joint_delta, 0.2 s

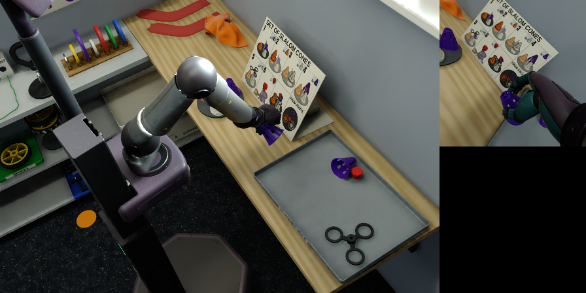R joints 54 41 35 126 -41 -15 0, 476 -56 162, 8 11 -99, 97 22 10, 39, tips 15 16 125, 24 67 125, 7 73 126, -10 41 61, -21 40 55. Torso joints 783. Base. Camera -191 -992 1434, 29 58 -76, 79 -60 -16

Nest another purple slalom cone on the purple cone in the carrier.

R525562603466483573559486t500504499i499498500m500498500r500500500l500500500
